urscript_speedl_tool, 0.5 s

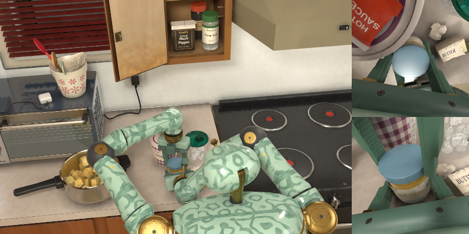R -50 1152 1230, -19 38 91, 98 0 20, 60. L -50 1104 1229, 1 100 -1, 95 -1 -30, 61. Camera 1175, -3 59 81, 100 4 0

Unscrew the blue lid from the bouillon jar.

speedl(in_tool([0.000, 0.000, 0.000, 0.00, 0.00, 0.00]), a=5) # right
rq_move(136) # right
speedl(in_tool([-0.001, 0.002, 0.000, 0.00, 0.00, -0.82]), a=5) # left
rq_move(136) # left
